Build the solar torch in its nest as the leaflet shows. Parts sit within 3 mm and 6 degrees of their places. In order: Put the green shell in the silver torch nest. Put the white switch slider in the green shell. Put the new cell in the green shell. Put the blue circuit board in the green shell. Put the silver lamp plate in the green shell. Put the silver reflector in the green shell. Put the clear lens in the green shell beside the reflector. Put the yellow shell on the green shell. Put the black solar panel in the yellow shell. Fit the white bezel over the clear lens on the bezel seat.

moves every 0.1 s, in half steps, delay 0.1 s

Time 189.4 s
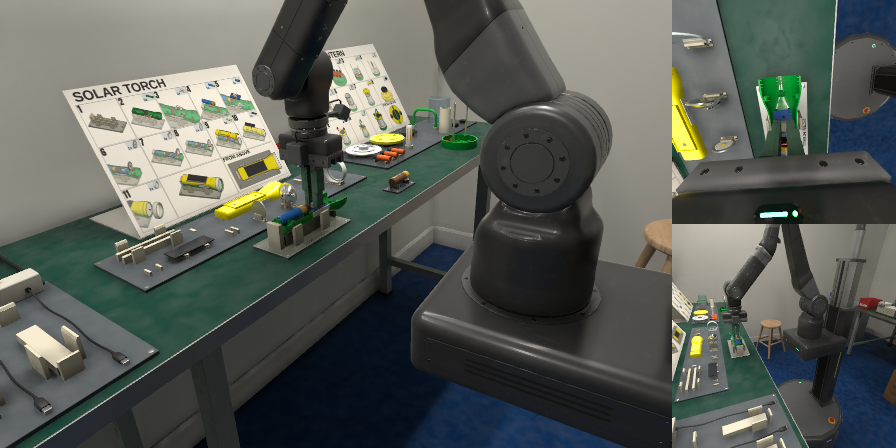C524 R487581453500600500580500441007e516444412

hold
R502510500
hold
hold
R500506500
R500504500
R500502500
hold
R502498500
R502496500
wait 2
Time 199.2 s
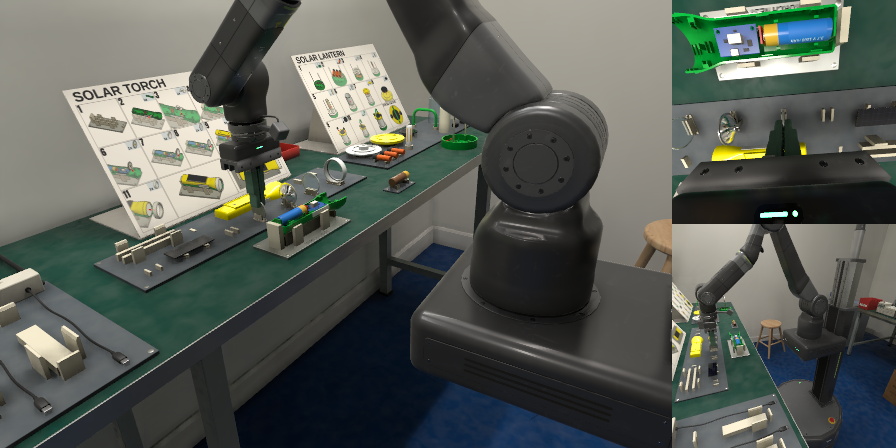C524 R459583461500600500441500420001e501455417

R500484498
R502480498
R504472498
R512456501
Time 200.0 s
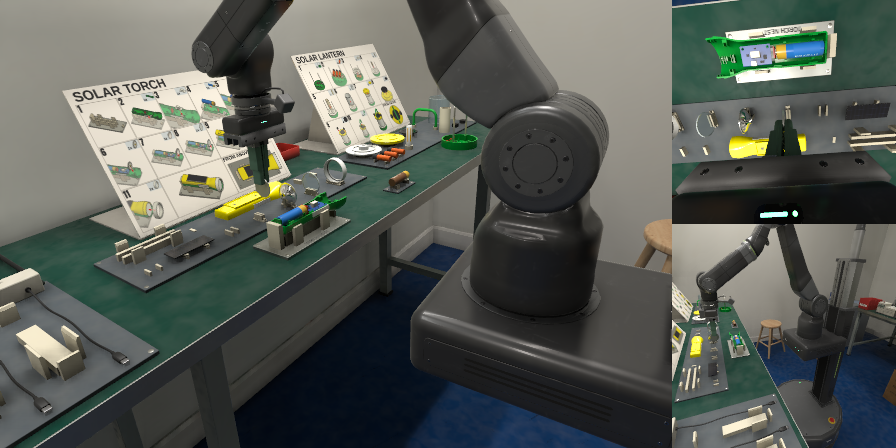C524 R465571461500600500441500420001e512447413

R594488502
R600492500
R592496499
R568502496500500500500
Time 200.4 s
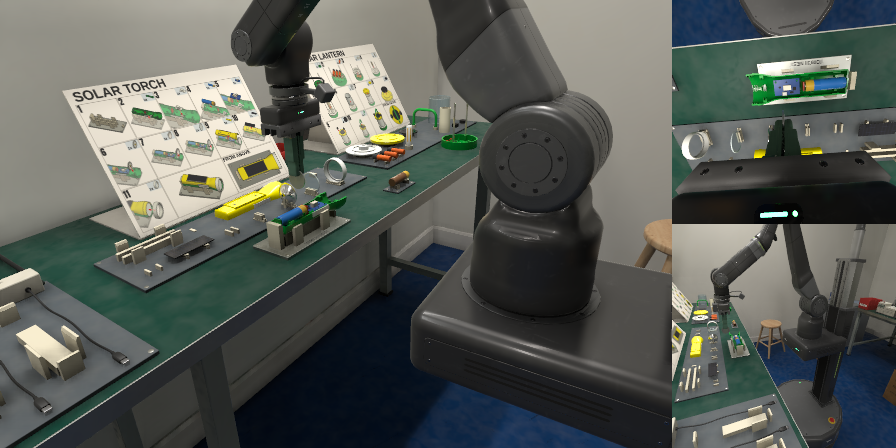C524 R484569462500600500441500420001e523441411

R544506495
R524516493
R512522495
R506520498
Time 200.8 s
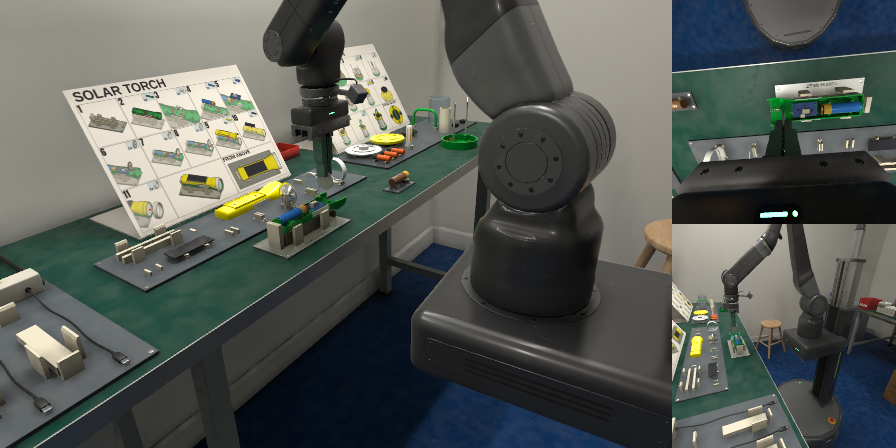C524 R493571461499600500441500420001e525441412

R502514500
R500510500
R500508498
R500506500
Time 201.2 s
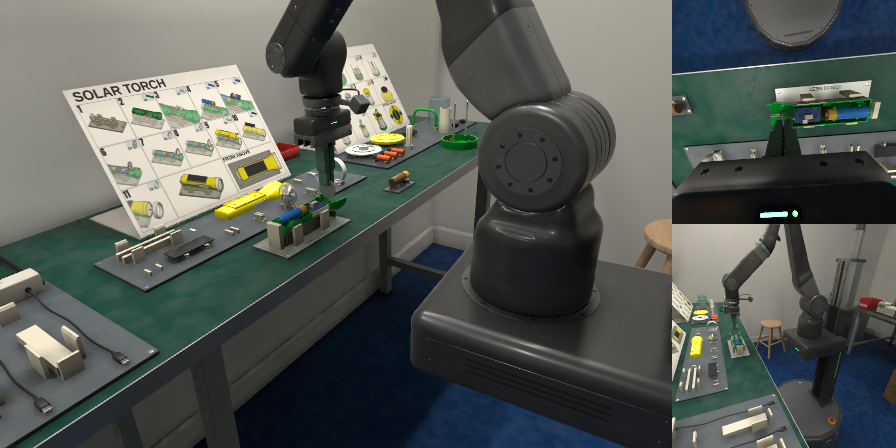C524 R493574461500600500441500420001e523442413

R500504500
hold
hold
hold
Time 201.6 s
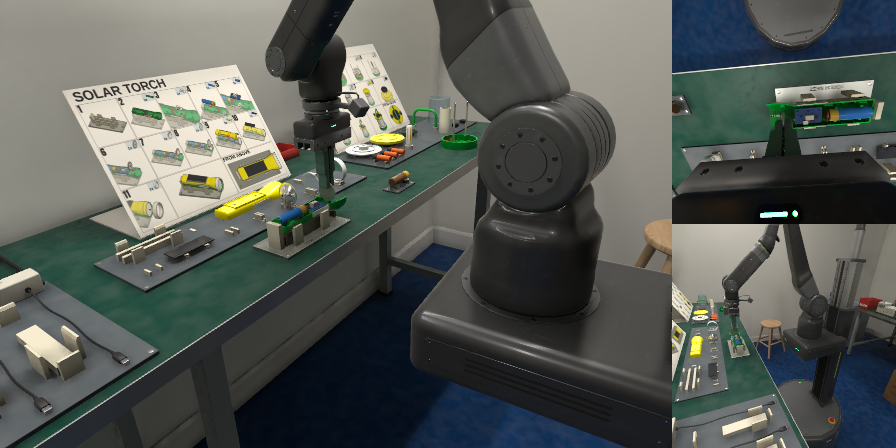C524 R493575461500600500441500420001e522443414

hold
R502500498
R504500500
R504502500
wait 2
R502500498
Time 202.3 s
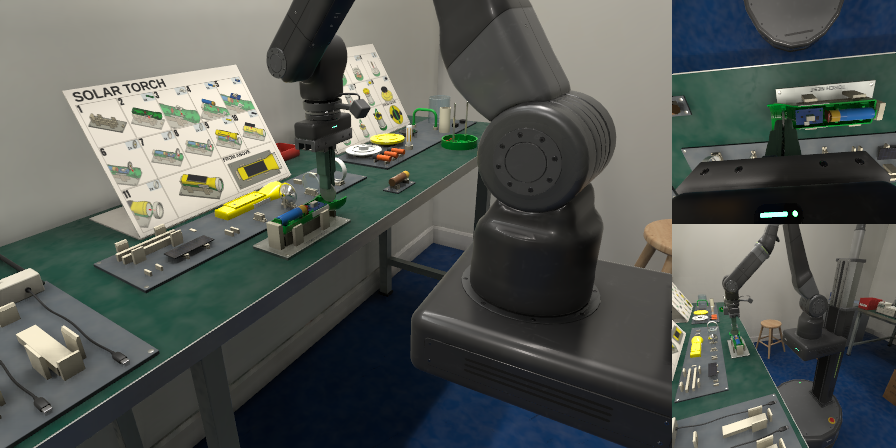C524 R493576461500600500441500420001e522443415

R502502498
R502504498
R502504498
hold
R502502498
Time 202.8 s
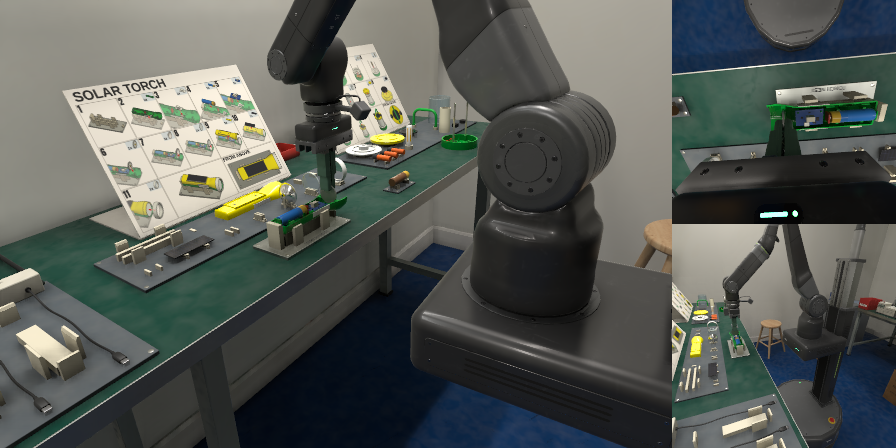C524 R494577461500600500441500420001e522443415

hold
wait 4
R500500498
R500502498
R500504498
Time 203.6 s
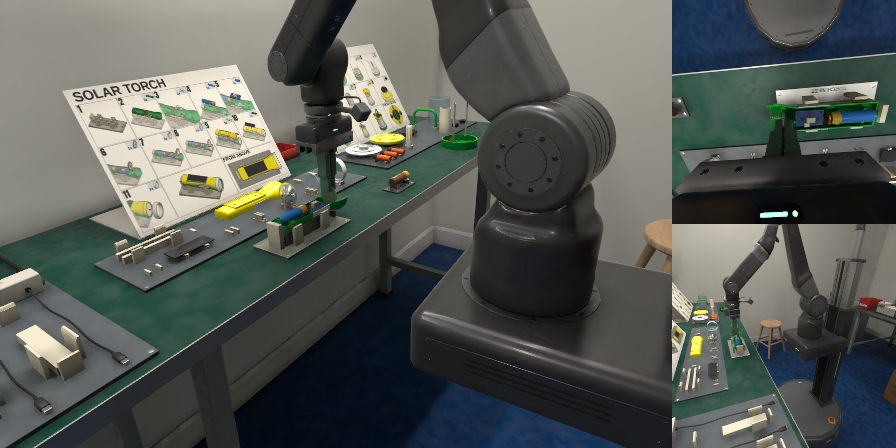C524 R494577461500600500441500420001e521443415

R502504500
R502504500
R502504498
hold
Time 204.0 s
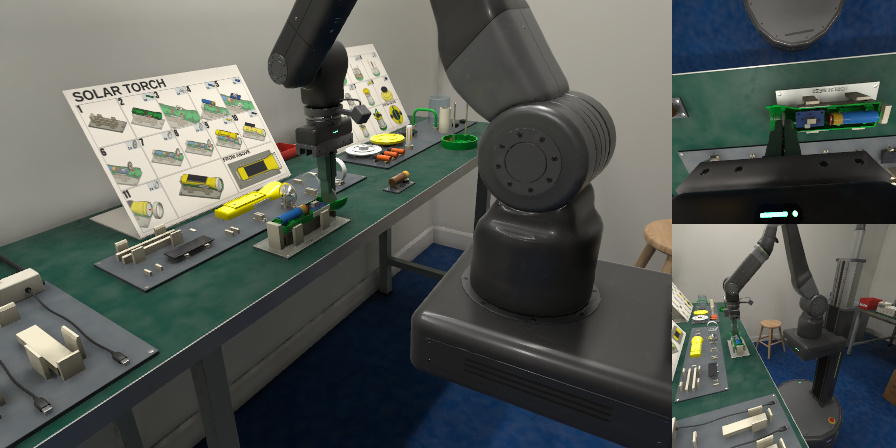C524 R494578461500600500441500420001e521444416

R500502498
hold
R500500498
hold
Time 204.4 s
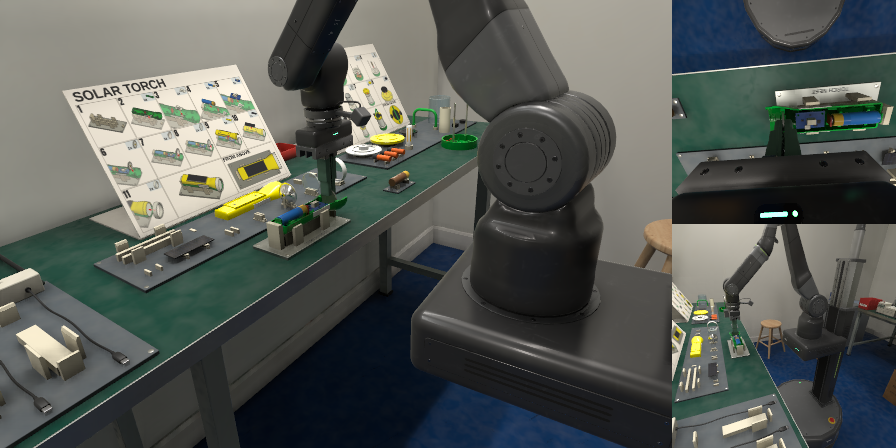C524 R494579461500600500441500420001e520444416

hold
R502502498
R502504498
hold
R502504496
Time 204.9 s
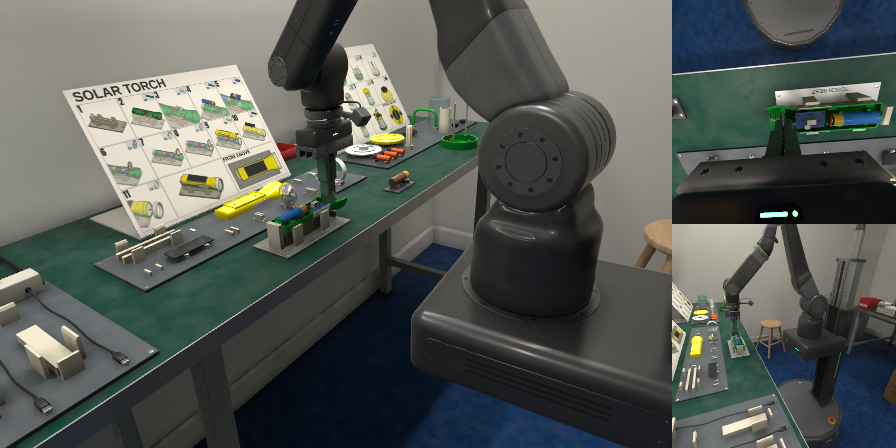C524 R494579461500600501441500420001e520444416

hold
hold
R502504496500500500515
R502504496498500500512
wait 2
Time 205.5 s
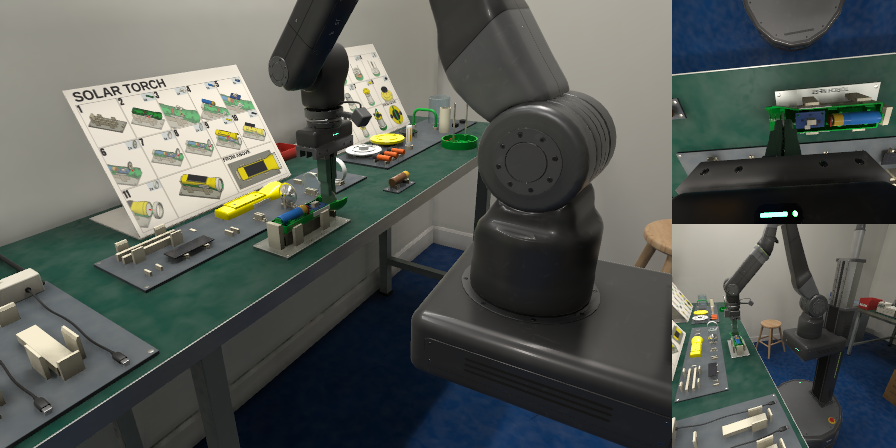C524 R494579461499600500441500420002e520444416

hold
R500500500
hold
hold
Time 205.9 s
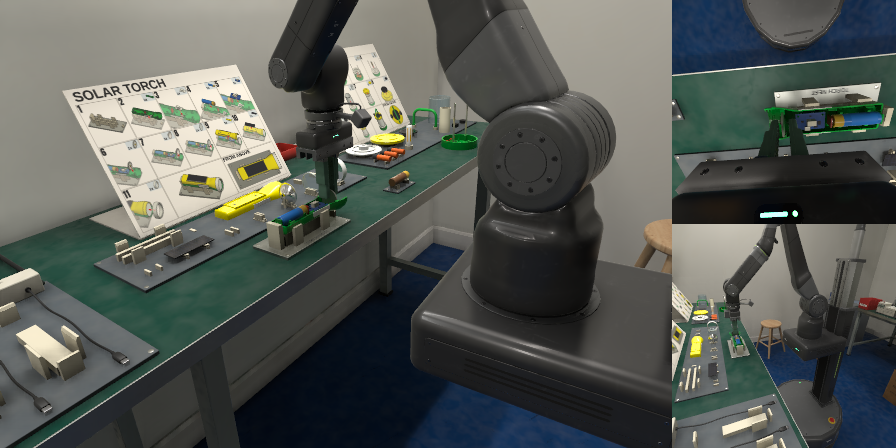C524 R494580461500600500441500420013e520444416

hold
R500492498
R500486498
R502480500
R502478502
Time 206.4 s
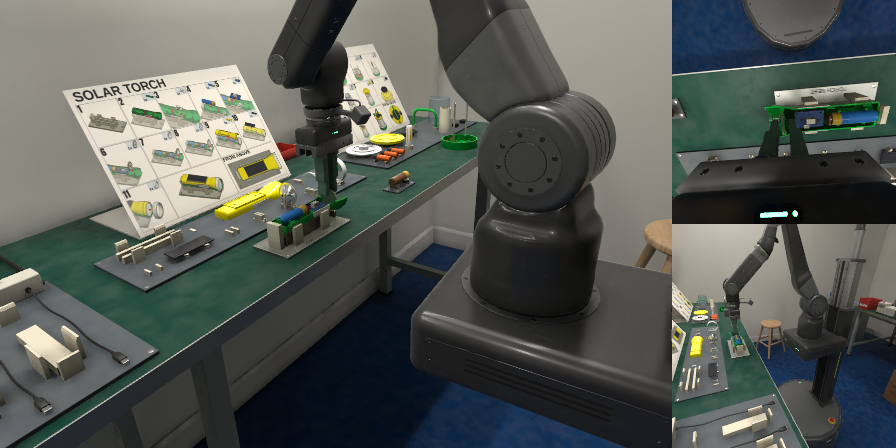C524 R493578461500600500441500420013e521444416

R496476506
R487476511
R466484526
R445492541
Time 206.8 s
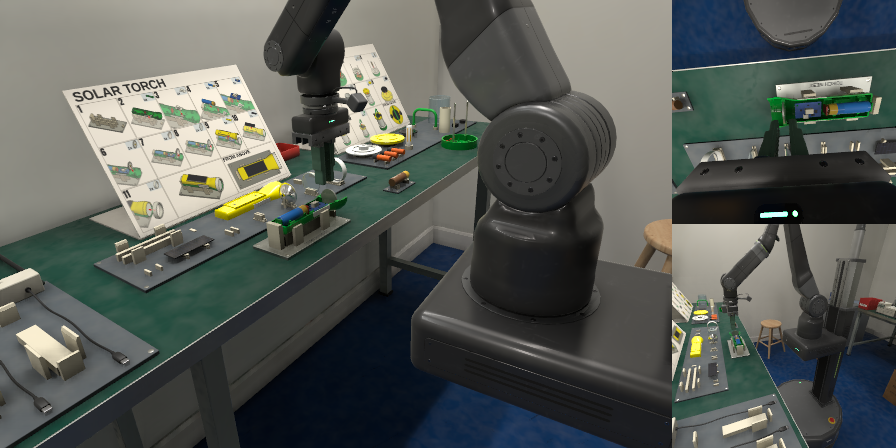C524 R490573464500600500441500420013e522443415

R429498554
R422500557
R437506548502500500500
R460512532
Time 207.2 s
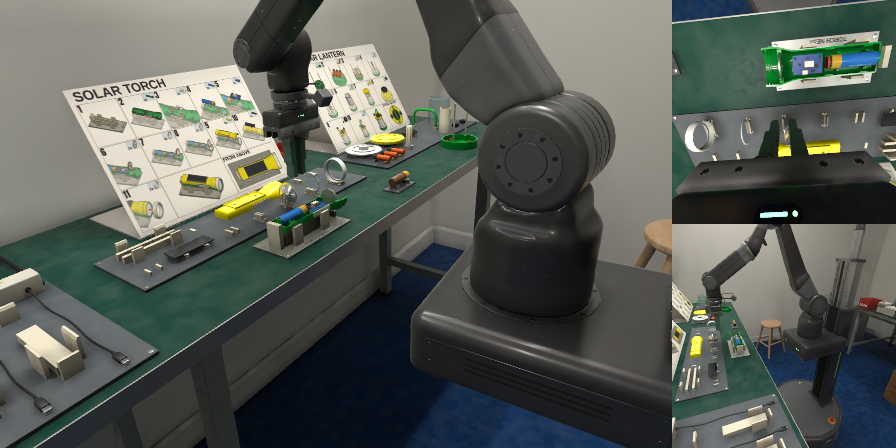C524 R475573476500600500441500419013e513450422

R481516515
R492516506
R498514502
R500512498
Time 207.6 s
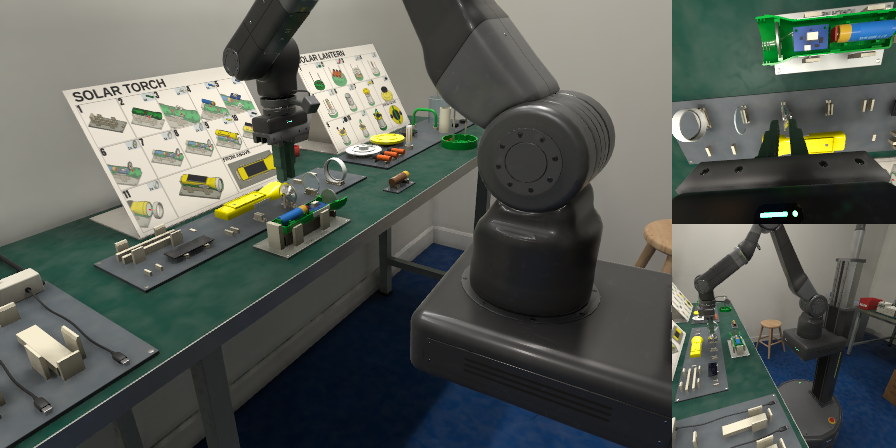C524 R472577478500600500441500420013e510452424

R502510498
R502506498
R502504500
hold
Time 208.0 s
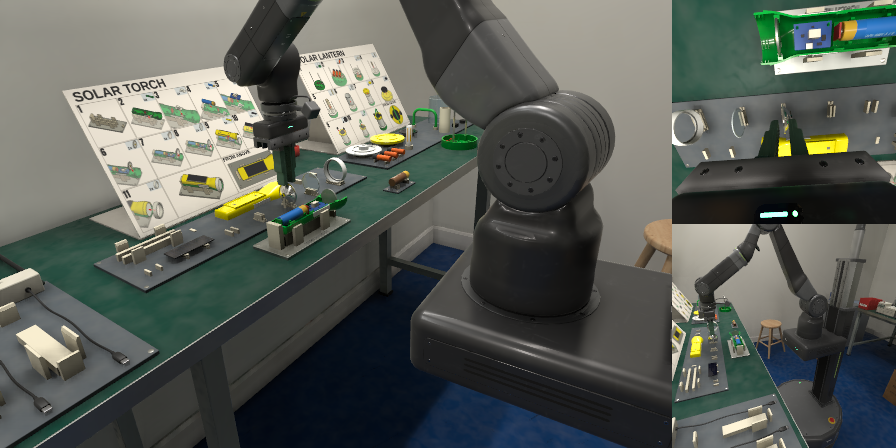C524 R472579478500600500441500420013e509454425

hold
hold
hold
R500500498500500500487
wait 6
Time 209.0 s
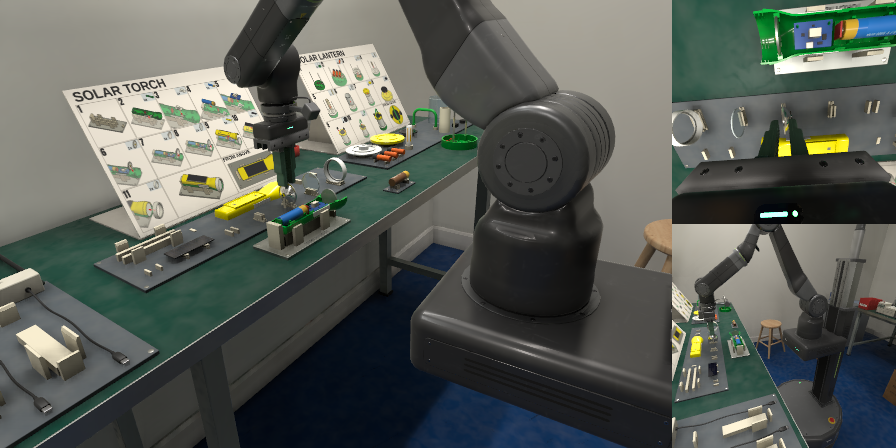C524 R472579478500600500441500420013e509454425

hold
hold
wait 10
R502496498
R502494498
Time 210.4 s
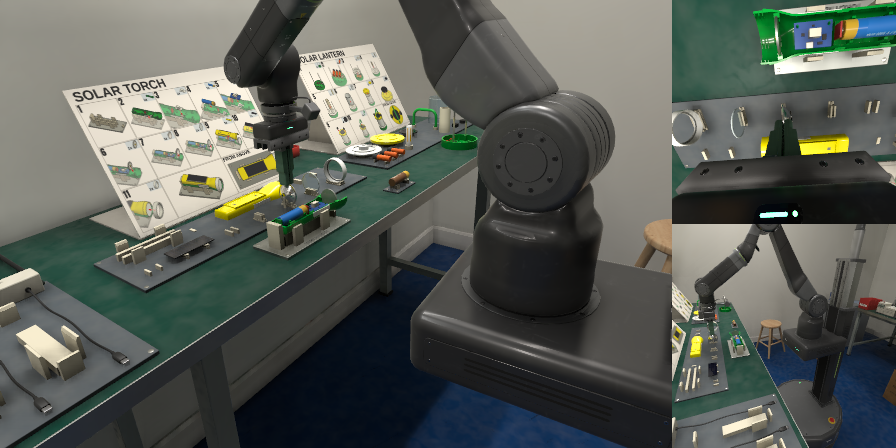C524 R472579478500600500441500420001e509454425

R500492498
R500490498
R502486500
R502480500
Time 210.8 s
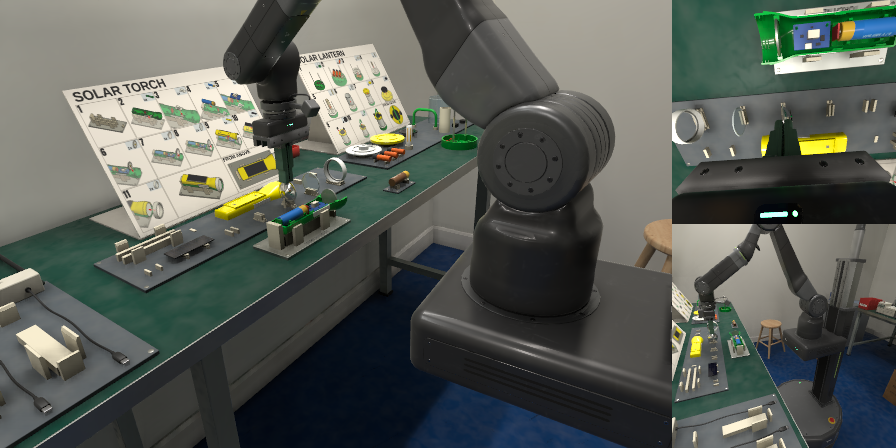C524 R472577478500600500441500420001e509453425

R504476498
R510472493
R521468489
R533466484
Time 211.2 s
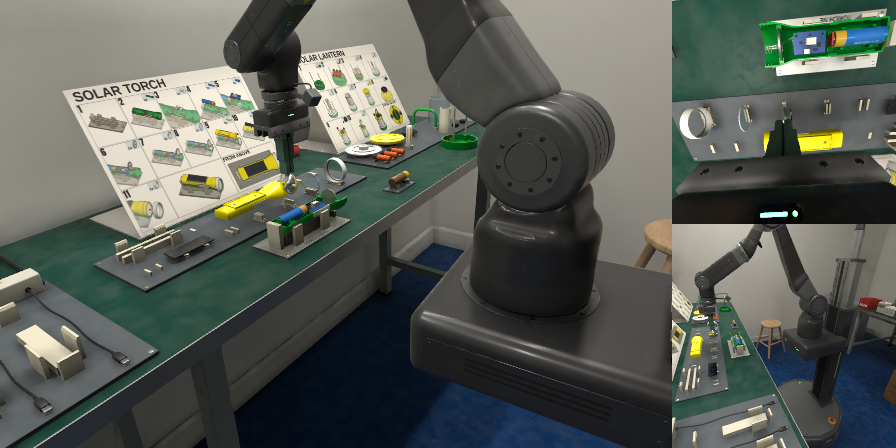C524 R473572478500600500441500419001e512451423

R543470477
R554482471
R562492468
R566496468
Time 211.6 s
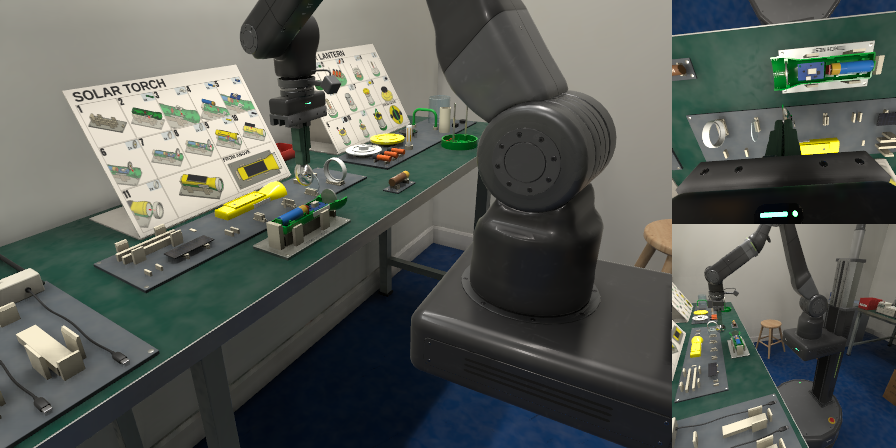C524 R483567473500600500441500420001e520445418

R562496472
R550502475
R535506476
R519510481
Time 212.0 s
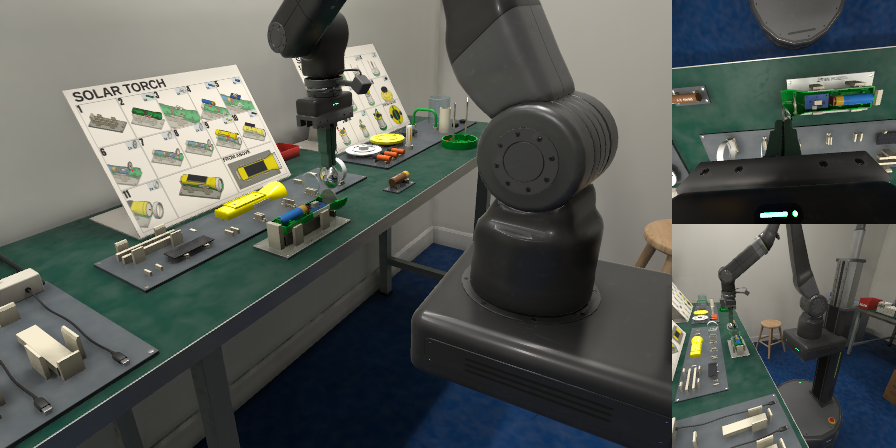C524 R495567467500600500441500420001e527441413

R509512488
R502514496
R500514498
R500512498
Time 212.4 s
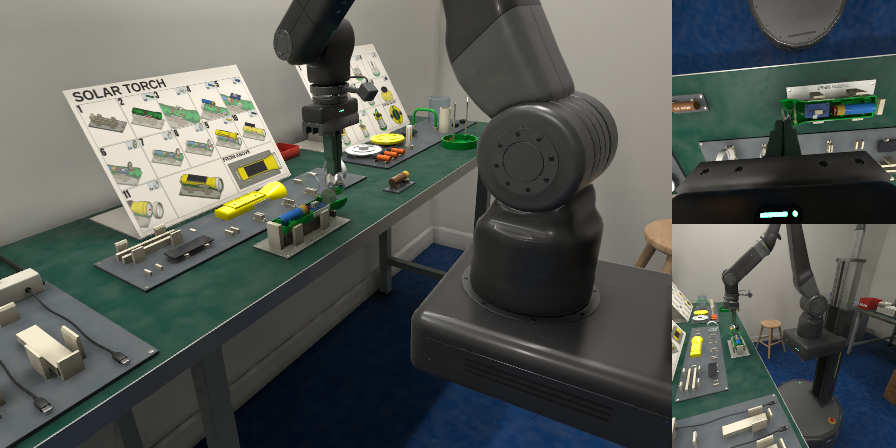C524 R497571465500600500441500420001e526441414

R500510498
R500506498
hold
hold
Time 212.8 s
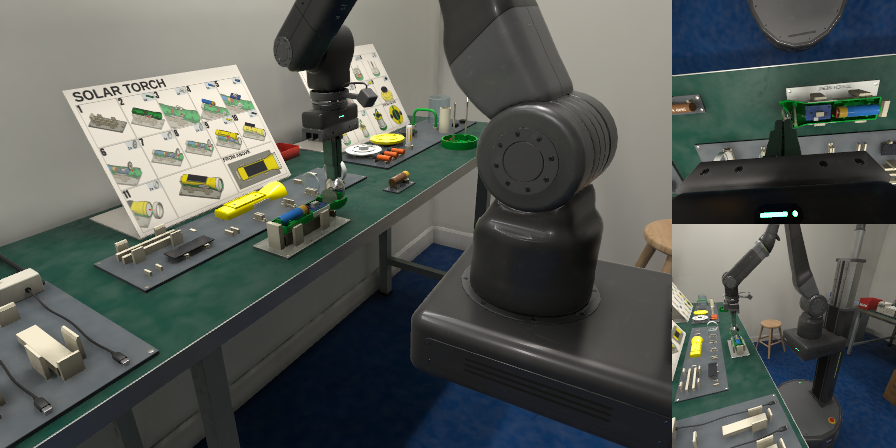C524 R497572465500600500441500420001e525441414

R500498498
R498500496
R498502496
hold
R500502498
R498502498
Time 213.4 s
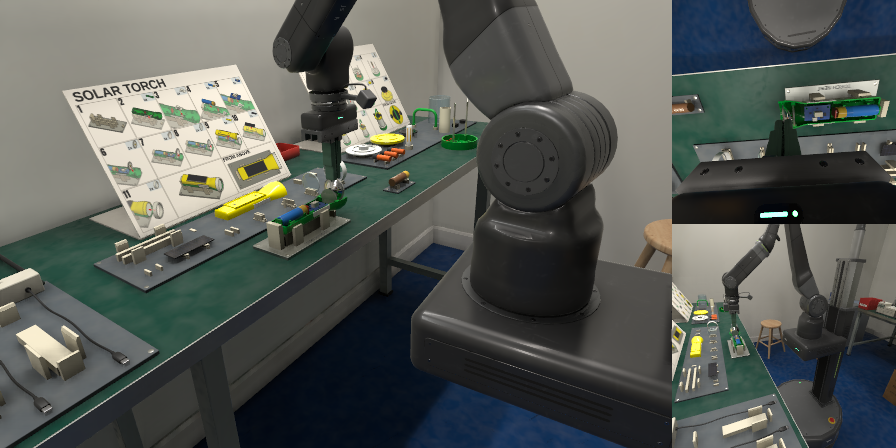C524 R496573464500600500441500420001e525442414

hold
hold
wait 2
R502500500
hold
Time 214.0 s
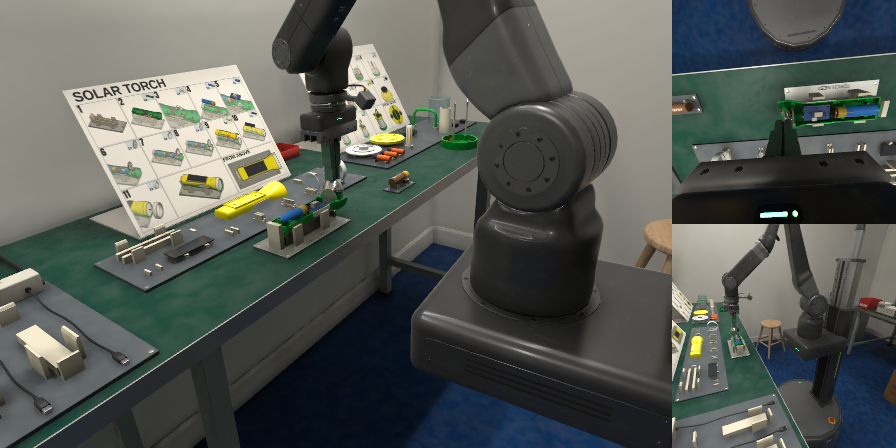C524 R496573464500600500441500420001e525442415

R502502500
R500502498
R500502498
R500502498
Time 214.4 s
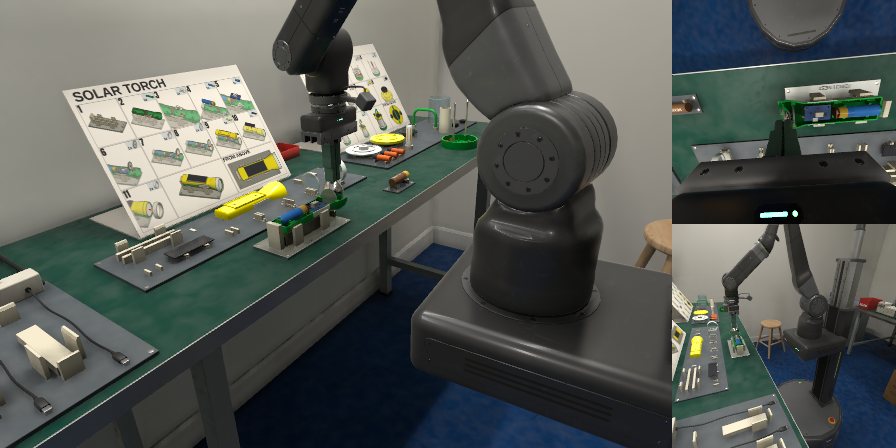C524 R496574465500600500441500420001e524442415

hold
hold
R502500498
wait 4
R500502498
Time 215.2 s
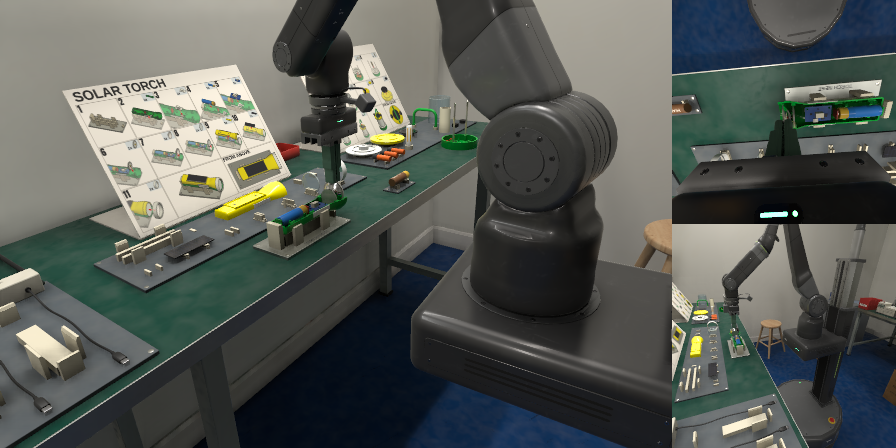C524 R496574465500600500441500420001e524442415

hold
R500502500
R502502500
R502504498
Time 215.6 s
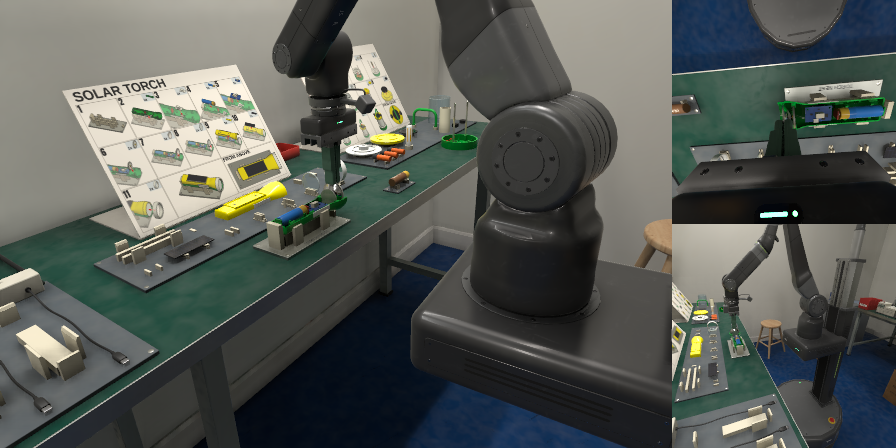C524 R496575465500600500441500420001e524443416

R502504498
R502504498
hold
R502502498
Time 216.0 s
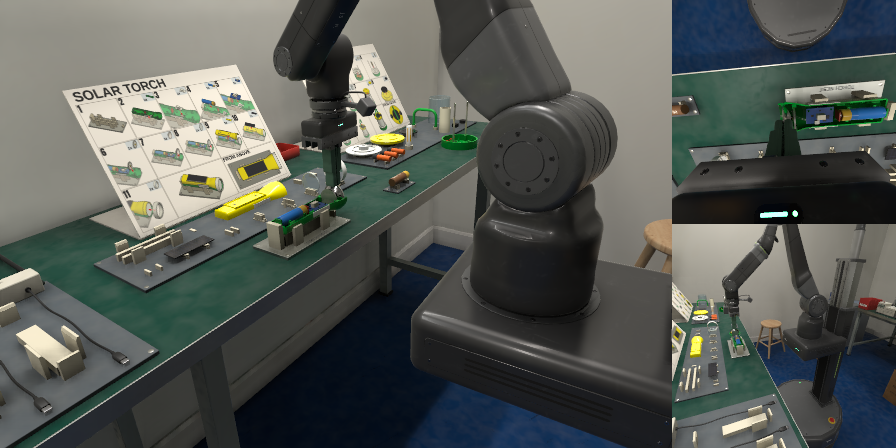C524 R496576465500600500441500420001e523443416

hold
hold
R500498498500500500514
R500498498500500500512
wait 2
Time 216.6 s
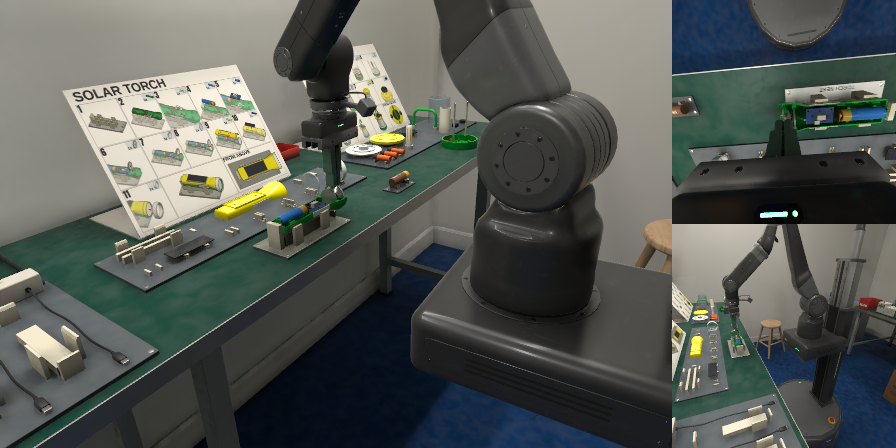C524 R496576464500600500441500420001e523443416

hold
hold
hold
R502500498
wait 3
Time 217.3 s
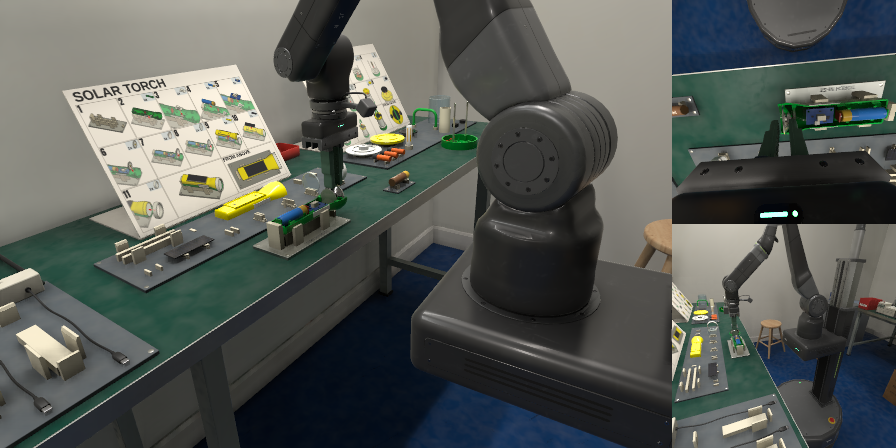C524 R496576464500600500441500420013e523443416

R500492498
R500484500
R498482506
R493486516
R484492533
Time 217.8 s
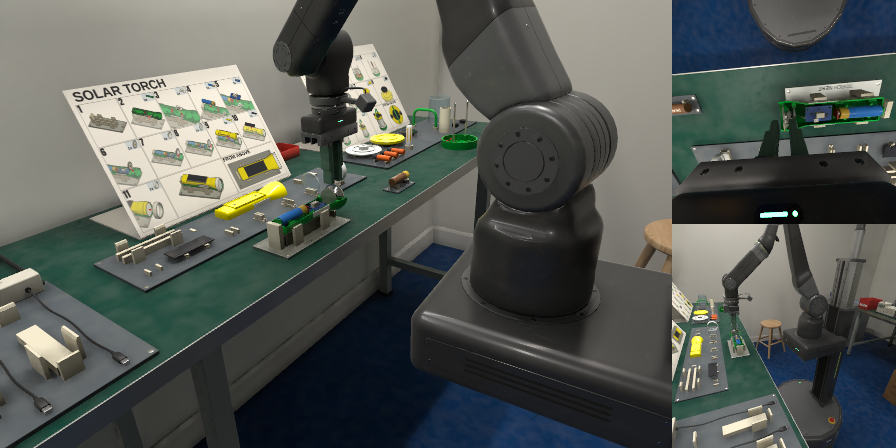C524 R496574465500600500441500420013e524442415

R475496551
R470500566
R467506576
R467510578
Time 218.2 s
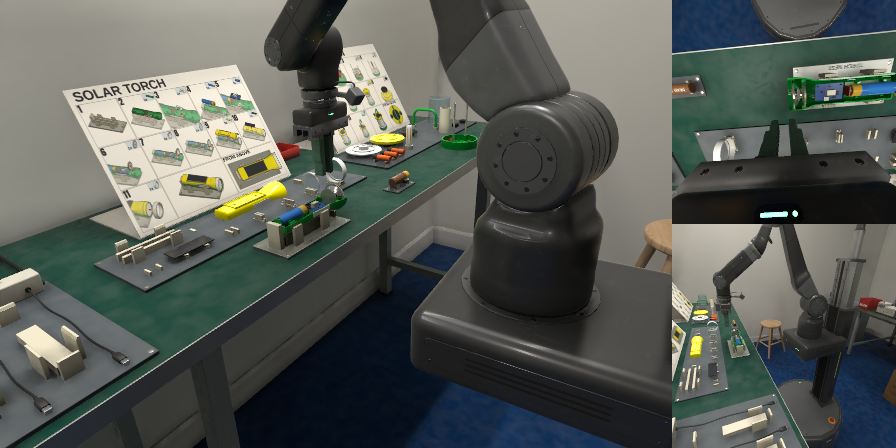C524 R490573478500600500441500419013e520448424

R472510572
R477510557
R484512537
R491512517
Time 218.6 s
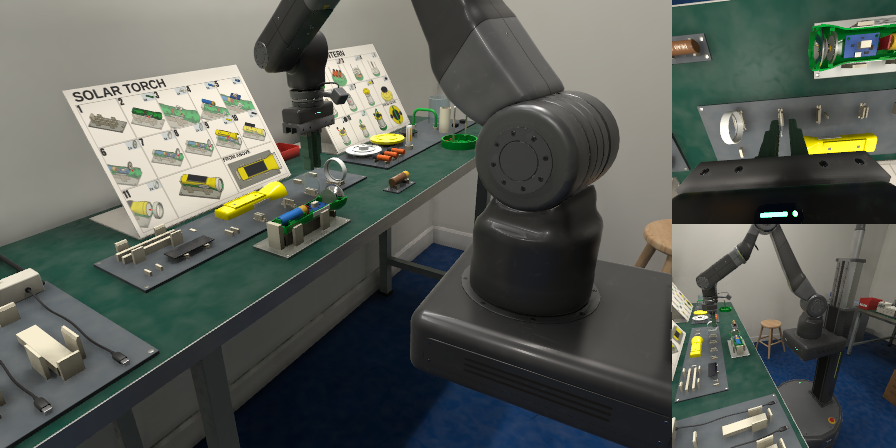C524 R484575491500600500441500420013e516453431

R496512504
R498512498
R500508496
hold
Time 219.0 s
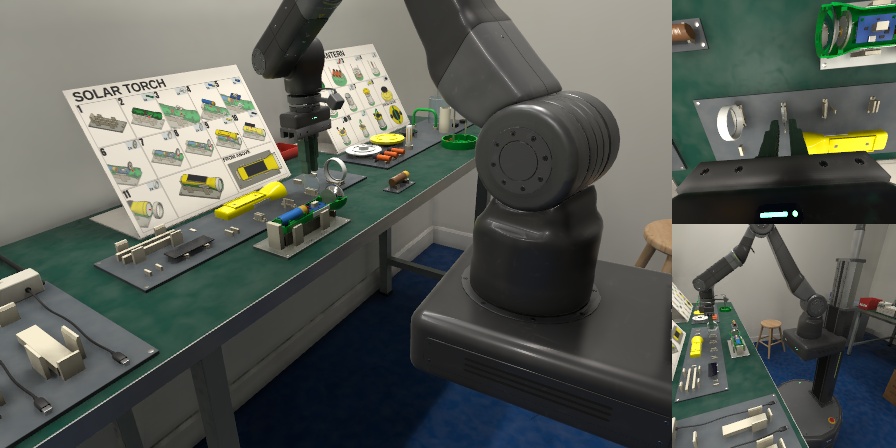C524 R483578493500600500441500420013e514456434

R500500498
hold
hold
hold
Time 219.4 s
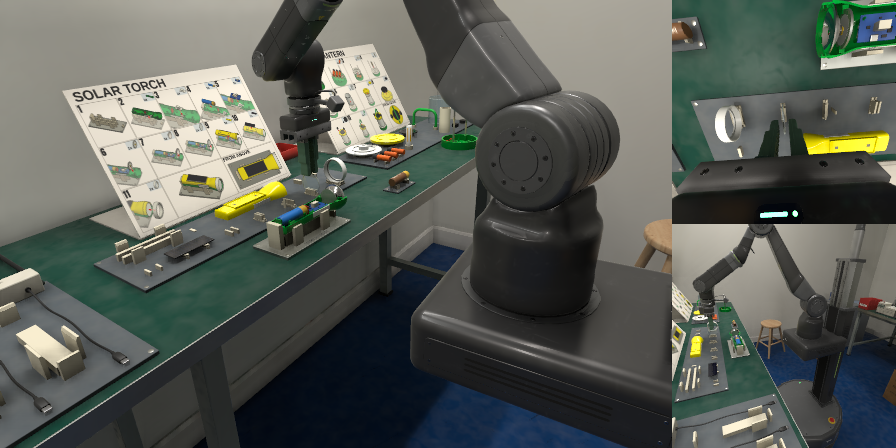C524 R483579493500600500441500420013e513456434

hold
hold
R502496498
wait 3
R500500496500500500487
R500502496
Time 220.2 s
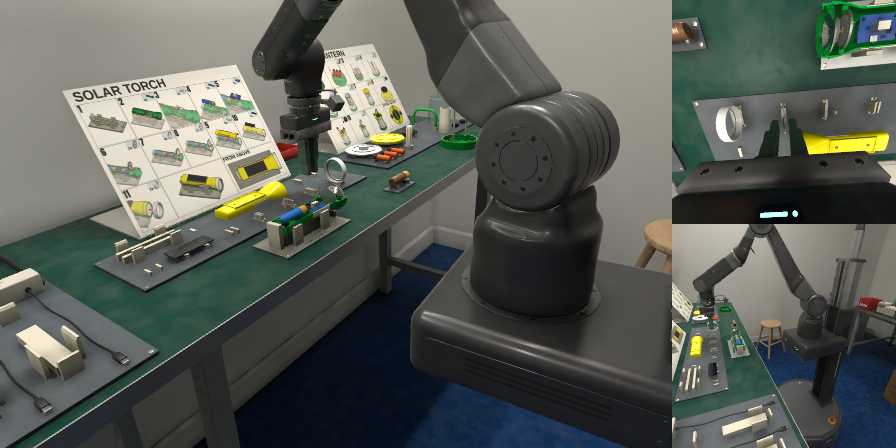C524 R483579493500600500441500420013e514456434

hold
hold
hold
hold
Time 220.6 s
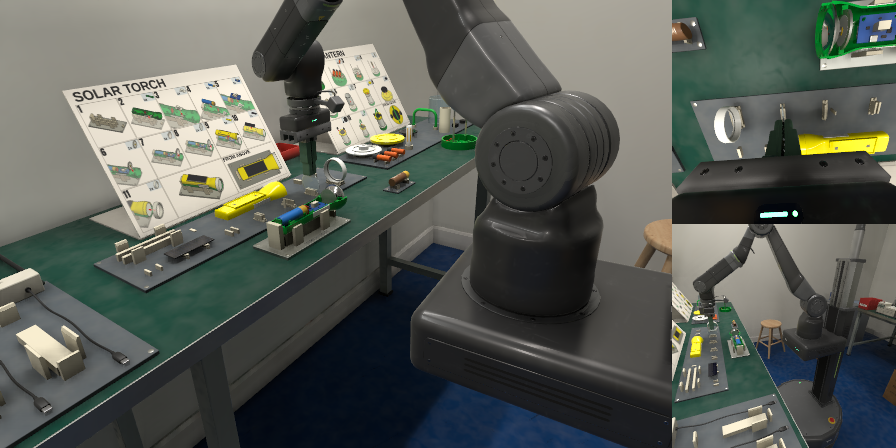C524 R483579493500600500441500420001e513456434

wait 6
R500496500
hold
R500494498
R500490498
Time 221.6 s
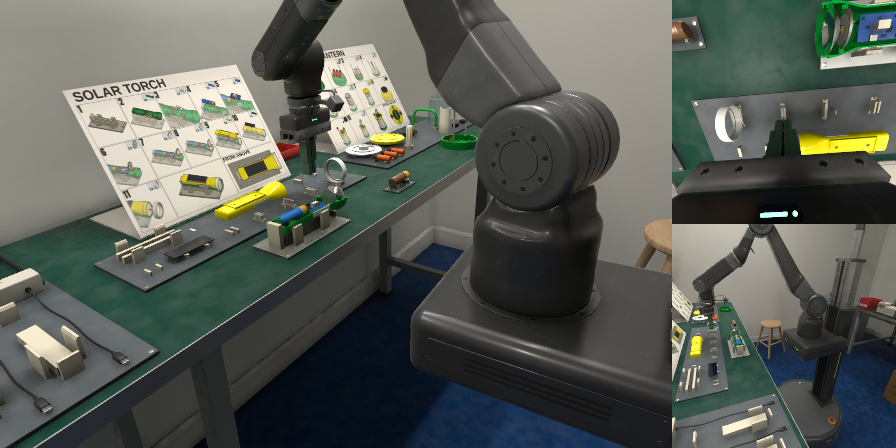C524 R483579493500600500441500420001e513456434

R500486498
R500484498
R502482496
R509478490
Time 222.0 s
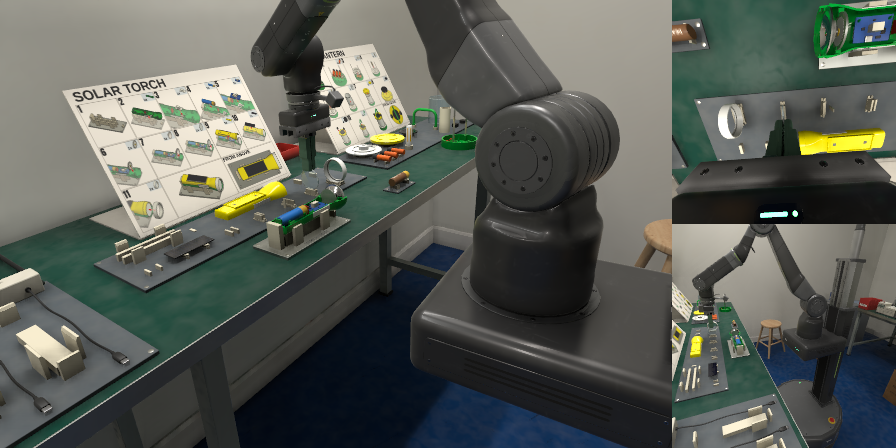C524 R483576493500600500441500420001e514455433

R515474483
R524476471
R531482458
R537486446
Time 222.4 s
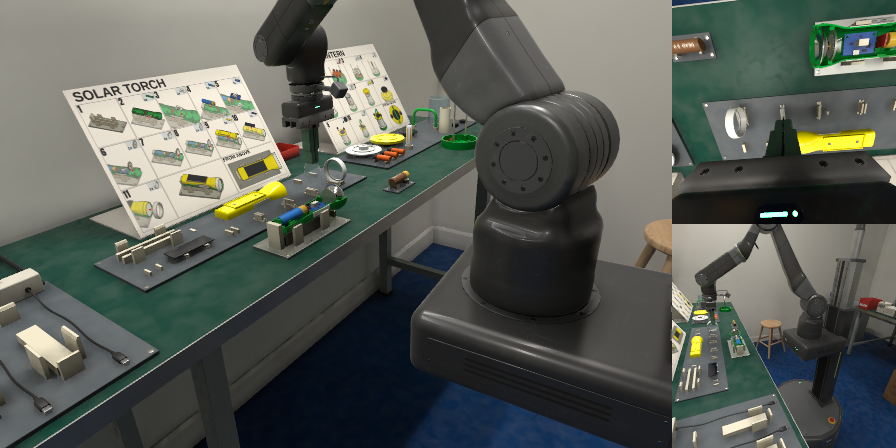C524 R486572490500600500441500420001e518451429

R540488438
R538492440
R533496446
R527500454
